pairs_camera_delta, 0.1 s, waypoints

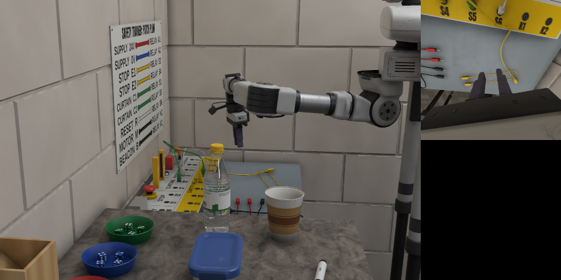R 104 11 1919, 10 96 28, -25 -24 94, 25. Base. Camera 641, 0 -97 -25

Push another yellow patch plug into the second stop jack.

position x=+41 y=+7 z=+47 rotation rx=+6.0 ry=-3.7 rz=-19.9 | base forward=+0 left=+0 turn_left=+0.0
